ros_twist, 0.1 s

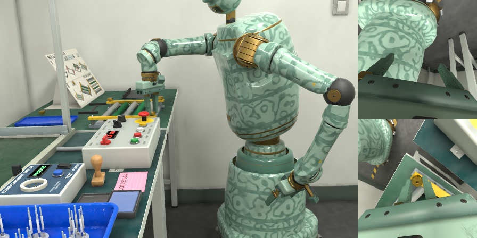R 489 83 822, 0 0 -100, 78 62 0, 26. L 28 258 485, 23 -59 -78, 93 37 -1, 110. Base. Camera 546 1545 1165, -11 -96 -25, -99 12 -4

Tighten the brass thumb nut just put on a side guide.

right_twist: {linear: {x: 0.000, y: 0.001, z: 0.000}, angular: {x: -0.07, y: -0.02, z: -2.27}}
right_gripper: {position: 0.015}
left_twist: {linear: {x: 0.000, y: 0.000, z: 0.000}, angular: {x: 0.00, y: 0.00, z: 0.00}}
left_gripper: {position: 0.110}
cmd_vel: {linear: {x: 0.000, y: 0.000}, angular: {z: 0.00}}
